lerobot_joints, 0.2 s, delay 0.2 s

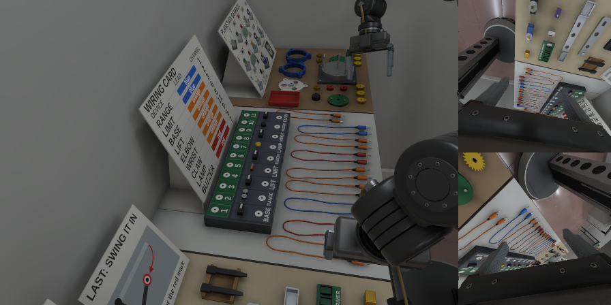R joints 48 85 -42 128 -73 31 73, 328 -357 169, -7 61 -79, -90 30 31, 110. L joints 139 76 -125 123 -76 33 51, 379 392 244, 0 -42 -91, 100 0 0, 100. Torso joints 710. Base. Camera 469 762 739, 23 -75 -63, -97 -23 -8
{"right_j1.pos": 48.1, "right_j2.pos": 84.7, "right_j3.pos": -41.8, "right_j4.pos": 128.5, "right_j5.pos": -72.8, "right_j6.pos": 30.7, "right_j7.pos": 72.9, "right_grip.pos": 100, "left_j1.pos": 139.0, "left_j2.pos": 76.0, "left_j3.pos": -124.6, "left_j4.pos": 122.6, "left_j5.pos": -75.7, "left_j6.pos": 33.4, "left_j7.pos": 51.1, "left_grip.pos": 91, "t1.pos": 710.3, "forward.pos": 0.0, "left.pos": 0.0, "turn_left.pos": 0.0}

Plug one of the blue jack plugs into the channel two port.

{"right_j1.pos": 65.2, "right_j2.pos": 72.2, "right_j3.pos": -61.4, "right_j4.pos": 129.6, "right_j5.pos": -73.2, "right_j6.pos": 29.9, "right_j7.pos": 50.9, "right_grip.pos": 100, "left_j1.pos": 139.1, "left_j2.pos": 76.0, "left_j3.pos": -124.6, "left_j4.pos": 122.6, "left_j5.pos": -75.8, "left_j6.pos": 33.5, "left_j7.pos": 51.0, "left_grip.pos": 91, "t1.pos": 709.9, "forward.pos": 0.1, "left.pos": 0.0, "turn_left.pos": 0.0}
